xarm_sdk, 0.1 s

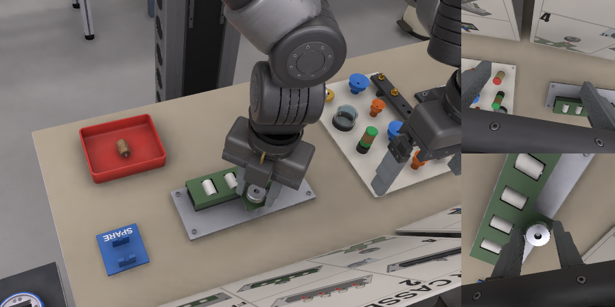R 532 -123 56, 0 0 -100, 68 73 0, 36. L 631 44 178, 0 0 -100, 0 -100 0, 110. Camera 856 -351 635, -54 29 -79, 33 94 12
right.set_servo_cartesian([532.3, -122.7, 56.0, -179.9, -0.2, 136.9])
right.set_gripper_position(276)
left.set_servo_cartesian([631.3, 43.9, 178.2, -179.9, 0.0, 0.0])
left.set_gripper_position(850)

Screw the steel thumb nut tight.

right.set_servo_cartesian([532.3, -122.5, 56.7, -180.0, -0.1, 143.5])
left.set_servo_cartesian([631.4, 44.2, 178.3, -180.0, 0.0, 0.0])
